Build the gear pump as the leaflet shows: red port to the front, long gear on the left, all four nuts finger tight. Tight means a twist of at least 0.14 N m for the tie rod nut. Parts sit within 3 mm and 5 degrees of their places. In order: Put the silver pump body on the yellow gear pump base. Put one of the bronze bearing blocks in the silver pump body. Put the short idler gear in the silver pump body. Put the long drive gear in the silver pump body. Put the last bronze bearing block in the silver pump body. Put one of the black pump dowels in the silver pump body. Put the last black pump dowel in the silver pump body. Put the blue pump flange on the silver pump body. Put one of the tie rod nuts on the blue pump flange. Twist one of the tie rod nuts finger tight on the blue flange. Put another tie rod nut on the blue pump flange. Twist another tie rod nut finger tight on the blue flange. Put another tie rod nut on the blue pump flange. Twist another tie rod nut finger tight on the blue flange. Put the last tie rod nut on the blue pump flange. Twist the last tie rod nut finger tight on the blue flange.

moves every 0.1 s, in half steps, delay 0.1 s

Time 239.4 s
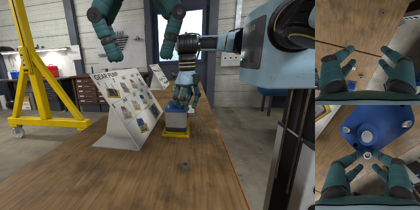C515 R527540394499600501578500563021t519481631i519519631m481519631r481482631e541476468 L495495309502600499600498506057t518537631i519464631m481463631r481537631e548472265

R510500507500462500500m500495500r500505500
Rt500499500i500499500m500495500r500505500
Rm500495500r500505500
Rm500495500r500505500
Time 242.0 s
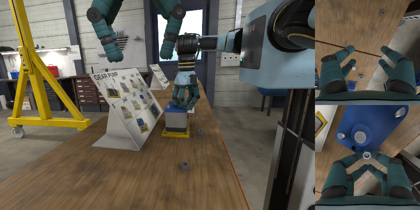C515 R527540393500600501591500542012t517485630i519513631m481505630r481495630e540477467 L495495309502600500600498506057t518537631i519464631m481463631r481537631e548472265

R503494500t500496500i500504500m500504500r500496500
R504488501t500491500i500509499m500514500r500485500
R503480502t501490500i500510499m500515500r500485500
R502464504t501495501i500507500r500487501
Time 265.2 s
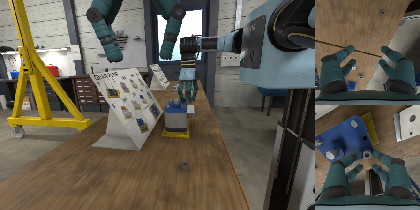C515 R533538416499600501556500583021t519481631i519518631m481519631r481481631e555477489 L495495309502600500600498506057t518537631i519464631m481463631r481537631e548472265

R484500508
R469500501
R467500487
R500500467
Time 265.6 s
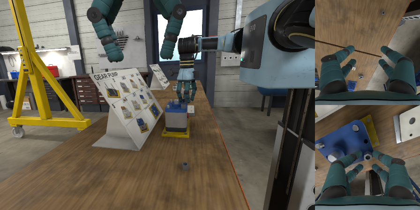C515 R531538417500600501556500583021t519481631i519518631m481519631r481481631e555477489 L495495309502600500600498506057t518537631i519464631m481463631r481537631e548472265

R543498457
R571496486e503490502
R573496520
R523496553i500490498
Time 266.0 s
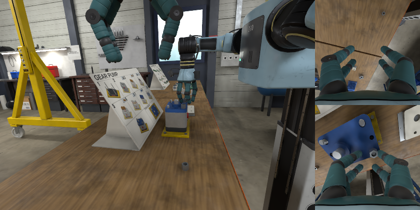C515 R533538413499600501556499583029t519481631i519526633m481519631r481481631e552476486 L494495310503600499600497506057t518537631i519464631m481463631r481537631e548472265

R471500558i500497499
R439504521
R439504478t501505499i500501500
R484504448t500506498
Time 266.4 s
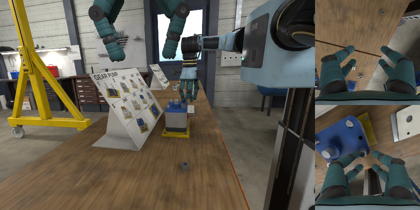C515 R533538419499600501556500583025t518476632i519518631m481519631r481481631e557476492 L496495308502600500600498507057t518537631i519464631m481463631r481537631e548472265

R536498442t500502499
R567496481
R573498520i500491498
R523500553i500490498
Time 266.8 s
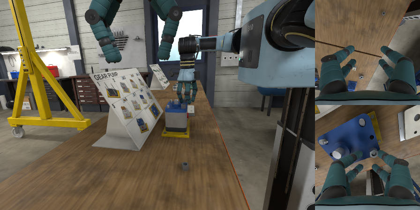C515 R533539413500600501556499583028t519482631i519526632m481519631r481481631e552476486 L494495310503600499600497506057t518537631i519464631m481463631r481537631e548472265

R472504557i500497499
R437506520
R436506479t501503500i500501500e464496462
R483504449t501505499
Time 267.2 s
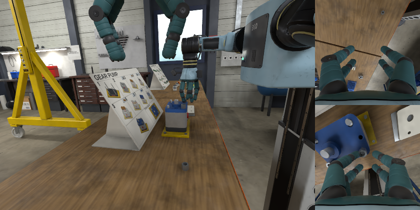C515 R533539419499600501556500583025t518477632i519518631m481519631r481481631e557477491 L496495308502600500600498507057t518537631i519464631m481463631r481537631e548472265

R537500445t500501500
R569496482
R571496522i500491499
R522496554i500490498
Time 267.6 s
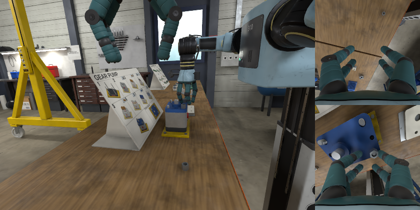C515 R533539413500600501556499583029t519481631i519526632m481519631r481481631e551476486 L494495310503600499600497506057t518537631i519464631m481463631r481537631e549472265

R470502563i500497499
R439504524i500499500
R439504481
R486502449t501507498
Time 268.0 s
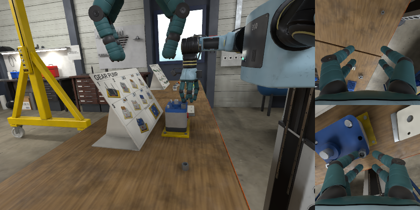C515 R533539419499600501556500583026t518476632i519518631m481519631r481481631e557477492 L496495308502600500600498507057t518537631i519464631m481463631r481537631e548471265

R539498442t500502499
R567498481
R569500522t500499500e531494531
R520500556i500492498
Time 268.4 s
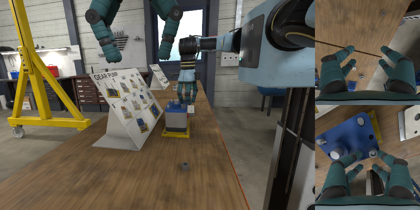C515 R534539413499600501556499583027t518482630i519525632m481519631r481481631e552477486 L494495310503600499600497506057t518537631i519464631m481463631r481537631e549472265

R474500561i500497499
R444498520i500499499
R440500480i500501500
R483502449t501507499
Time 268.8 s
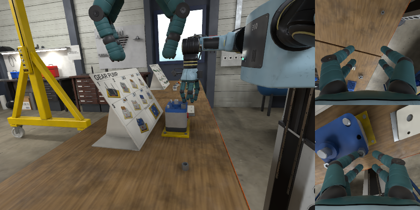C515 R534539419499600500556500583027t517475632i519518631m481519631r481481631e558476492 L496495308502600500600498507057t518537631i519464631m481463631r481537631e548472265

R531500443t500502500
R553496470
R546496500i500492498
R515498524
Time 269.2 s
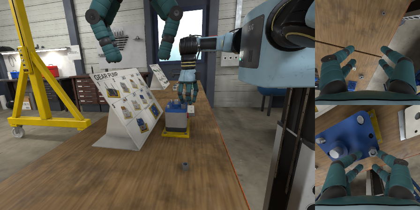C515 R534539412499600501556499583027t518481631i519524632m481519631r481481631e551476486 L494495310503600499600497506057t518537631i519464631m481463631r481537631e548472265

R487502533i500497500
R481504525i500499500
hold
hold
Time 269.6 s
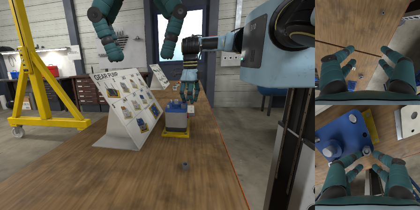C515 R534539416499600501556500583021t518481631i519519631m481519631r481481631e555477489 L495495309502600500600498507057t518537631i519464631m481463631r481537631e548472265

R503498500
hold
hold
hold
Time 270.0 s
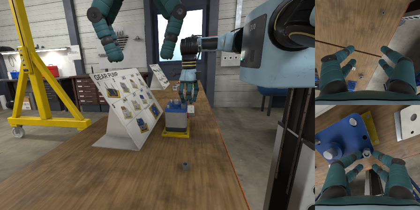C515 R534539416499600501556500583021t518481631i519519631m481519631r481481631e555477489 L495495309502600500600498506057t518537631i519464631m481463631r481537631e549472265

hold
hold
R503500502500484500500t500496500i500504500m500504500r500496500
R502502504500466500500
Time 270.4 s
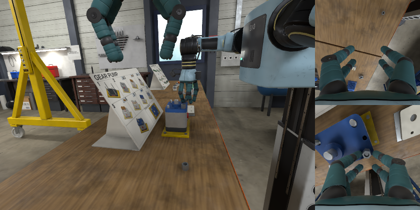C515 R533539416499600501556500583021t518481631i519519631m481519631r481481631e555477489 L495495309502600500600498506057t518537631i519464631m481463631r481537631e548472265

R502502507500452500500t500497500
R503500510500452500500
R502500507499464502500
hold
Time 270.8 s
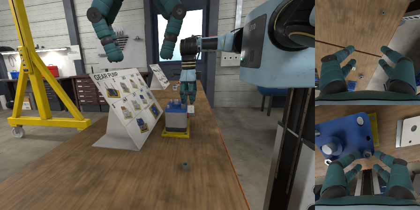C515 R533540417499600501537500593028t518477631i519522631m481522631r481478631e555477490 L495495309502600500600498506057t518537631i519464631m481463631r481537631e548472265

hold
hold
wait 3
R504500501t500505500i500495500m500496500r500505500
R504502501
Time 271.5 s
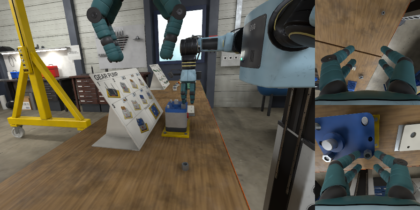C515 R533540417499600500529500596029t518477631i519522631m481523631r481477631e556477490 L495495309502600500600498506057t518537631i519464631m481463631r481537631e548472265

Rm500496500
Rt500505500i500495500m500496500r500505500
Rt500504500i500496500m500496500r500505500
Rt500504500i500495500m500496500r500505500
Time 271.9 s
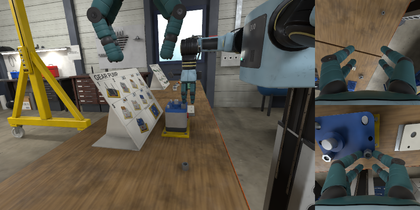C515 R534540417499600500529500596019t518483631i519518631m481519631r481482631e556477490 L495495309502600500600498506057t518537631i519464631m481463631r481537631e548472265

Rt500504500i500501500m500496500r500505500
Rt500504500i500501500m500496500r500505500
Rt500504500m500496500r500505500
Rt500504500m500496500r500505500
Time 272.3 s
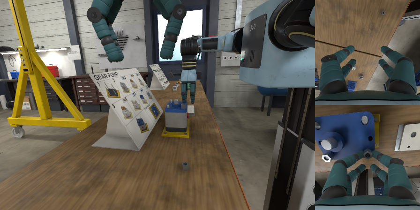C515 R534540417499600500529500596013t518487631i519517631m481514631r481488631e556477490 L495495309502600500600498506057t518537631i519464631m481463631r481537631e548472265

Rt500504500m500496500r500505500
Rt500499500m500496500r500505500
Rm500498500
R502502504501502498500t500509496i500485495m500489495r500512494
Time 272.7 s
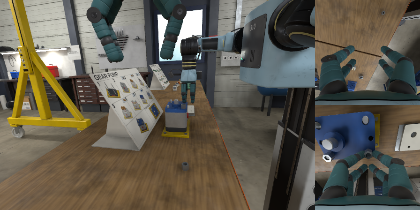C515 R534540417498600500529500596011t518490631i519518631m481510631r481493631e556477490 L495495309502600500600498507057t518537631i519464631m481463631r481537631e548472265

R502502501500512500500t501518491i500473487m500477486r500523485
R501500498500524500500t501524487i500465479m500469478r500530477e495494494
R501500496500532500500m500471480
R500500497500536500500r500527479
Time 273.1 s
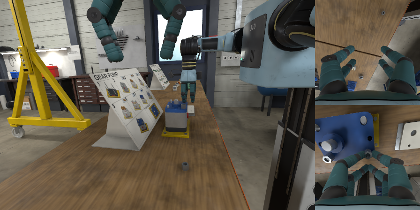C515 R534540417499600501534500594009t518490630i519516631m481506629r481498629e555477490 L495495309502600500600498506057t518537631i519464631m481463631r481537631e548472265

R500500497500538500500
R498502499497538500500
R498502499497538500500
R499502502497538500500
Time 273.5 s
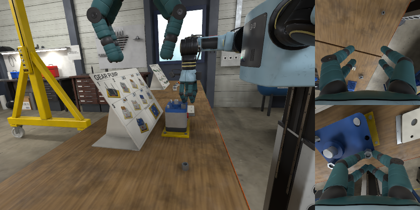C515 R533540416499600502552499585010t518490630i519516631m481506629r481497630e554477489 L495495309502600500600498507057t518537631i519464631m481463631r481537631e549471265

R499500502
R499502504500516500500
hold
hold
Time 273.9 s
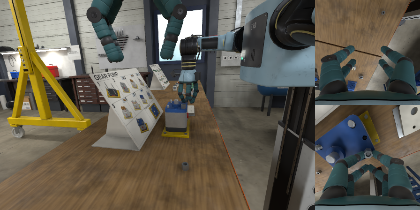C515 R533540415499600501565500576010t517490630i519517631m481506629r481497630e554477489 L495495309502600500600498507057t518537631i519464631m481463631r481537631e548471265

hold
R500500507t501518491i500471485m500477486r500523485
R500498507t500506498i500490496m500492496r500508496
Rt500499500i500501500m500501500r500499500
R500496507t500497500i500503500m500503500r500497500
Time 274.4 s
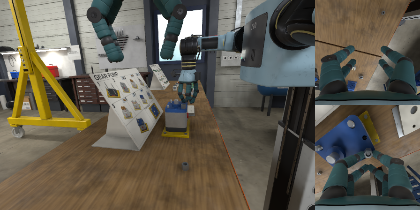C515 R533540415499600501566499575012t517489631i519517631m481507630r481496630e554477488 L495495309502600500600498506057t518537631i519464631m481463631r481537631e548471265

R501490506t501496500i500505500m500505500r500495500
R500478503t501489499i500512499m500513500r500484500
R502458501t502488500i500508500m500513501r500484501
R504444501t502491500i500502500r500486501
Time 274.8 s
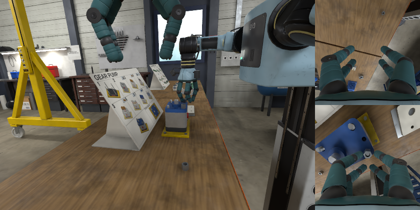C515 R532538416499600501566500575027t517481631i519524631m481515630r481488630e554476489 L495495309502600499600498506057t518537631i519464631m481463631r481537631e548471265

R504444501t501498500m500506501
R504458501i500497500
R503476502t500502500
R502488501r500499500
